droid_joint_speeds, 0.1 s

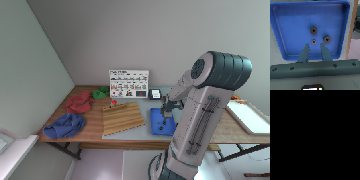R joints 26 22 14 135 -13 25 -90, 399 -80 899, 0 0 -100, -100 1 0, 29. Torso joints 535. Base. Head 0 42. Camera 7 150 1553, 74 0 -67, 0 -100 0

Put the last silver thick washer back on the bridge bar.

[-0.35, 0.50, -0.28, -0.02, -0.26, -0.48, 0.34, 0.74, 0.000, 0.000, 0.000, 0.00, 0.00, 0.00]
